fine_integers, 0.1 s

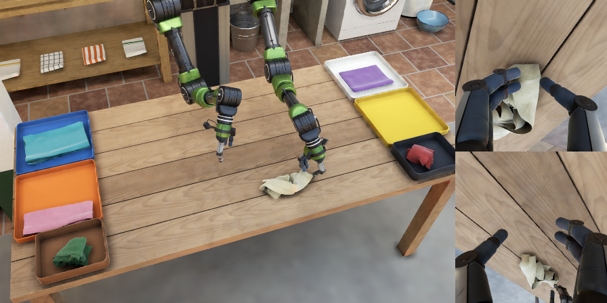R 657 -142 137, 0 0 -100, -81 58 0, 72, tips 0 -45 146, 12 44 147, -12 44 147. L 802 181 52, 0 0 -100, 91 42 0, 28, tips 0 21 143, 12 -24 145, -12 -23 145. Base. Camera 1743 -484 1393, -64 21 -74, 32 95 0
65723,-14175,13660,-14298,27938,11,7199,0,-4508,14577,1152,4436,14673,-1151,4366,14665,80182,18072,5211,-16908,-26476,10,2756,0,2148,14337,1151,-2369,14518,-1152,-2267,14518,0,0,0

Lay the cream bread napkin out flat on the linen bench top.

65710,-14171,13668,-14301,27945,23,7254,0,-4535,14577,1151,4472,14674,-1151,4402,14666,80559,18001,3423,-17821,-25942,-3,3884,0,2847,14587,1152,-2780,14641,-1151,-2733,14653,-17,22,1
